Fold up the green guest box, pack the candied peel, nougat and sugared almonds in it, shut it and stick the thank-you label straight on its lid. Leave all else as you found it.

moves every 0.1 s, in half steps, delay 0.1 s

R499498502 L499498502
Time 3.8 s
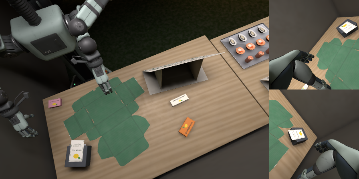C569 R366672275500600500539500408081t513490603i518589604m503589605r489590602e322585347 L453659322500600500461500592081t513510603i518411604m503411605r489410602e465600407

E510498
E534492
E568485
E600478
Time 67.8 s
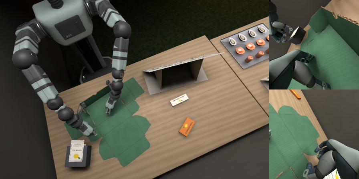C569 R427710273499600502571503430023t514515590i513564592m505537562r492534556e374626339 L449731313500600498554502584081t513507603i518412605m503410605r489410602e476644391

R515520475503528503500
R515520475502528504500
R513520477502528504500
R512518481503524503500
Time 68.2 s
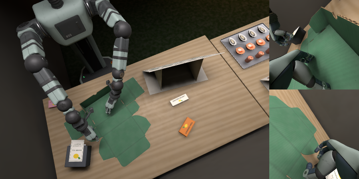C569 R431715267497600506552506415023t514515590i513564592m505537562r492534556e379635339 L449731313499600498554502584081t513507603i518412605m503410605r489410602e476644391

R508512486503518503500 Lt500500499
R504506493
hold
R499500501499500499500 Lt500501501
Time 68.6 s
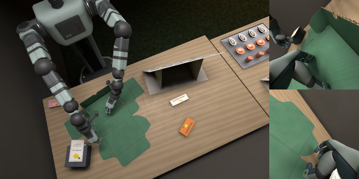C569 R432718264496600508543509410023t514515590i513564592m505537562r492534556e383645340 L449731313499600497554503584081t513507602i518412605m504410605r489410602e476644391

Lt499502501
Lm501504501
Lt500501501
Lt500499501
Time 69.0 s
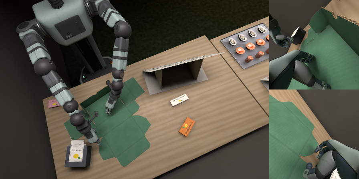C569 R432718264497600507543508410023t514515590i513564592m505537562r492534556e383645340 L449731313499600498554502584081t513508603i518412605m503410605r489410602e476644391

R497498503 Lt500498500
hold
hold
hold
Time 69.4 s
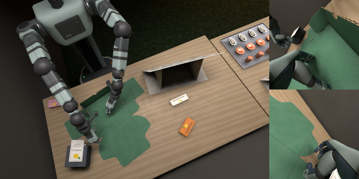C569 R432718264497600507543508410023t514515590i513564592m505537562r492534555e383644340 L449731313499600498554502584081t513508603i518412605m503410605r489410602e476644391

hold
Lt501497500
L499516510t501498500
L495514514
L491514519
R497500503 L484514526
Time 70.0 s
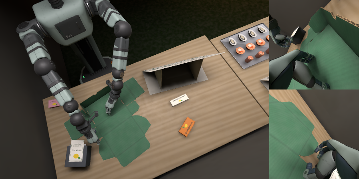C569 R432718264497600507543508410023t514515590i513564592m505537562r492534556e383644340 L448731313500600498554502584081t512507603i518412605m502409605r489410602e476644392

L480512533t502500500m503506501
L480512533t503500500
L481512532m503507501
L481512532m503507502
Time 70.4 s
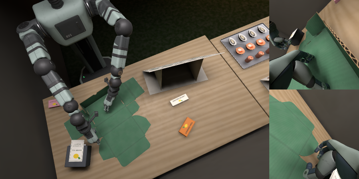C569 R432718264497600507543508410023t514515590i513564592m505537562r492534556e383644340 L445731318500600498554502584081t512507603i518412605m503409605r489410602e477641393

L481512532
R497498503 L481512535
L481512535m503507502
L481512532m503508502
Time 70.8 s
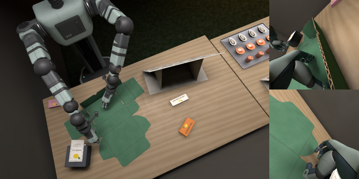C569 R432718264497600507543508410023t514515590i513564592m505537562r492534556e383644340 L442731323500600498554502584081t513507603i518412605m503409605r489410602e479639394

L481512532
L481512532
L481512532t502500500
L484512529m502508501
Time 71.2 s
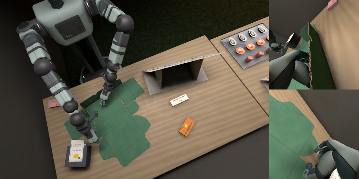C569 R432718264497600507543508410023t514515590i513564592m505537562r492534556e383644340 L438731327500600498554502584081t513507603i518412605m504409605r489410602e480637395

L488512524
hold
hold
hold
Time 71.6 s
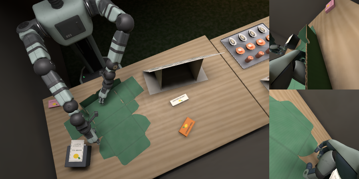C569 R432718264497600507543508410023t514515590i513564592m505537562r492534556e383644340 L436731330499600498554502584081t513506603i518412605m505412605r489410602e480636396

Lm500505502
L499512510
L493512513m500504502 B502500502
L488514516506502497500m500504502 B505500504
L481514518506504497500 B508500506
L476514519 B511500508
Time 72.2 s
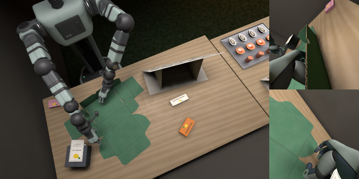C569 R434717264497600507543508410023t514515590i513564592m505537562r492534556e384644339 L436731330500600498554502584081t512505603i518412605m504412605r489410602e480636395

L474514522506504500500m500504501 B513500509
L471514525507504498500t504501500m500503501 B514500510
L469514526506504497500 B514500511
L469514526506504497500m499502501 B514500511
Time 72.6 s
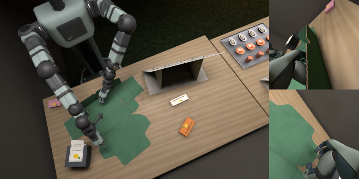C569 R441718261496600507546508411023t514515590i513564592m505537562r492534555e389645334 L436731330499600498555502584081t513506603i518412605m504412605r489410602e483635393

L472514525506504497500 B514500510
L474514522506504497500m499502501 B512500509
L480514519m499501501 B510500507
L487514515 B507500505
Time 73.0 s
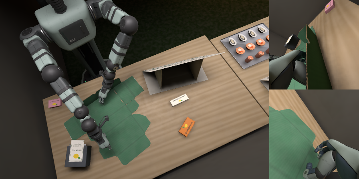C569 R449718257496600507548508413023t514515590i513564592m505537562r492534556e395644330 L436731330500600498555502584081t513506603i518412605m504412605r489410602e485635389

L493512512 B504500503
L497512508504500499500m498501502
Lm498501502
hold
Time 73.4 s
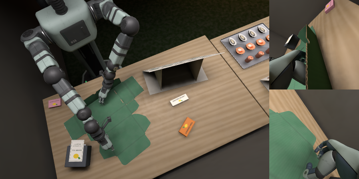C569 R452718256496600507549508413023t514515590i513564592m505537562r492534556e397644328 L436731330499600498555502584081t513505603i518412605m504411605r489410602e486634388

Lm498500501
L501510504t504502500
hold
hold
hold
Lt505502500m499499500
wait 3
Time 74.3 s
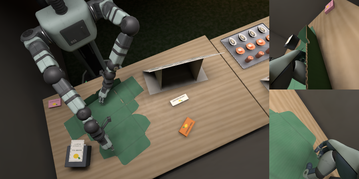C569 R452718256496600507549508413023t514515590i513564592m505537562r492534556e397644328 L436731331499600498555502583080t513505603i518412605m503411606r489410602e486634389

Lm498499500
hold
hold
Lm498499500
hold
Lm498498500
Lt506502499
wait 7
Lm499499501
hold
Lt505502500
Lm498498501
hold
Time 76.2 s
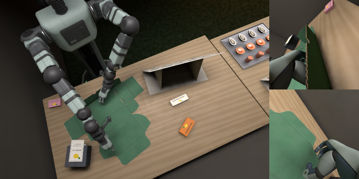C569 R452718256496600507549508413023t514515590i513564592m505537562r492534556e397644328 L436731331499600498555502583081t513504603i518412605m504410605r489410602e486634389

hold
hold
hold
hold
hold
Lm498498500
Lt504503500
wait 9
Lm498497500
Lt504503499
hold
Lm498497499
hold
hold
hold
